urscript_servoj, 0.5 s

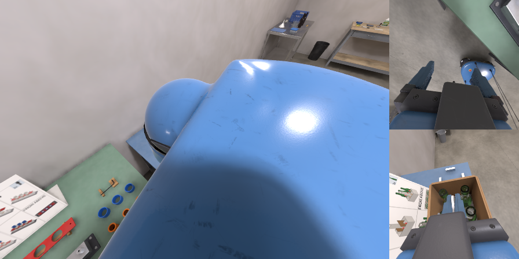R joints 88 36 49 -39 -42 51, 13 -936 272, -40 -71 -58, -87 48 0, 8. L joints 31 27 78 0 -105 -31, 520 478 254, 0 0 -100, 0 -100 0, 94. Torso joints 831. Base. Head -80 51. Camera 43 -79 991, 11 -61 -78, -98 -17 0
servoj([1.5322, 0.6346, 0.8569, -0.6868, -0.7324, 0.8820]) # right
rq_move(235) # right
servoj([0.5418, 0.4720, 1.3647, 0.0001, -1.8370, -0.5418]) # left
rq_move(0) # left
set_torso([0.831])
set_base([0.000, 0.000, 0.0000])
set_head([-1.3970, 0.8959])

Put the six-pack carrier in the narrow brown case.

servoj([1.5328, 0.6527, 0.7998, -0.7015, -0.7104, 0.9046]) # right
rq_move(188) # right
servoj([0.5404, 0.4706, 1.3676, -0.0008, -1.8379, -0.5405]) # left
set_base([0.000, 0.000, -0.0002])
